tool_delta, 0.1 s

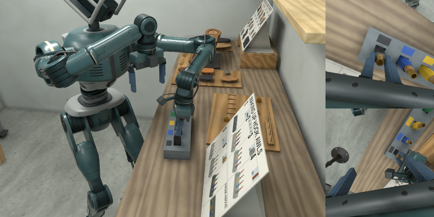R -60 451 994, 0 100 0, 81 0 59, 110. L 45 644 986, -14 99 -1, -9 0 100, 21. Base. Camera 1565, -1 48 87, 100 2 0

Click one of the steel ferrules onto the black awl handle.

R500500500 L498500503500500500490 B500500500
